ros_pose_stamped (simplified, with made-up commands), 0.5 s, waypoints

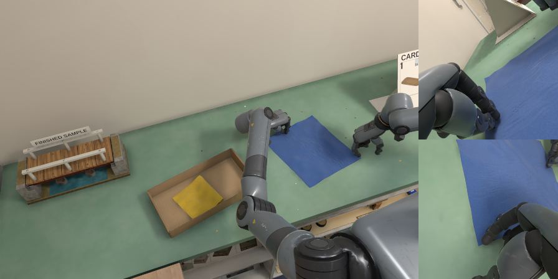R 430 -281 28, -22 -27 -94, 59 73 -34, 28, tips 17 16 124, 26 77 125, 6 44 75, -13 40 67. L 652 -68 17, 6 -34 -94, -16 92 -35, 0, tips 14 -46 123, 24 -52 125, 6 -45 63, -14 -43 56. Camera -50 464 1027, 60 -19 -77, -38 -92 -7
right_pose: {position: {x: 0.4296, y: -0.2810, z: 0.0277}, orientation: {x: -0.329, y: -0.928, z: 0.164, w: 0.058}}
right_gripper: {position: 0.0279}
right_thumb: {thumb_x: 0.0167, thumb_y: 0.0157, thumb_z: 0.1236}
right_index: {index_x: 0.0262, index_y: 0.0766, index_z: 0.1248}
right_middle: {middle_x: 0.0056, middle_y: 0.0437, middle_z: 0.0746}
right_ring: {ring_x: -0.0131, ring_y: 0.0400, ring_z: 0.0666}
left_pose: {position: {x: 0.6518, y: -0.0682, z: 0.0168}, orientation: {x: -0.086, y: 0.981, z: -0.176, w: 0.016}}
left_gripper: {position: 0.0000}
left_thumb: {thumb_x: 0.0140, thumb_y: -0.0460, thumb_z: 0.1230}
left_index: {index_x: 0.0239, index_y: -0.0518, index_z: 0.1251}
left_middle: {middle_x: 0.0056, middle_y: -0.0451, middle_z: 0.0634}
left_ring: {ring_x: -0.0136, ring_y: -0.0433, ring_z: 0.0564}

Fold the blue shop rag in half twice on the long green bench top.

right_pose: {position: {x: 0.4343, y: -0.2787, z: 0.0502}, orientation: {x: -0.343, y: -0.925, z: 0.157, w: 0.055}}
right_gripper: {position: 0.0323}
right_thumb: {thumb_x: 0.0167, thumb_y: 0.0127, thumb_z: 0.1236}
right_index: {index_x: 0.0262, index_y: 0.0796, index_z: 0.1248}
right_middle: {middle_x: 0.0056, middle_y: 0.0436, middle_z: 0.0740}
right_ring: {ring_x: -0.0132, ring_y: 0.0399, ring_z: 0.0667}
left_pose: {position: {x: 0.6433, y: -0.0648, z: 0.0453}, orientation: {x: -0.145, y: 0.976, z: -0.164, w: 0.013}}
left_gripper: {position: 0.0183}
left_thumb: {thumb_x: 0.0163, thumb_y: -0.0209, thumb_z: 0.1243}
left_index: {index_x: 0.0259, index_y: -0.0743, index_z: 0.1249}
left_middle: {middle_x: 0.0056, middle_y: -0.0437, middle_z: 0.0737}
left_ring: {ring_x: -0.0136, ring_y: -0.0401, ring_z: 0.0655}
